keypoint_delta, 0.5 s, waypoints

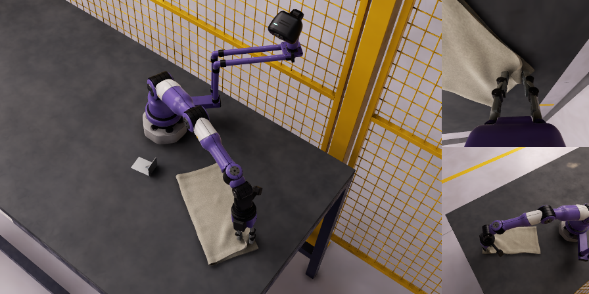R 102 1505 788, 9 99 -15, 91 -14 -38, 25. Camera 1537, 2 80 60, 100 -2 0

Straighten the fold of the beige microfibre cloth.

R494473505495500502504499498
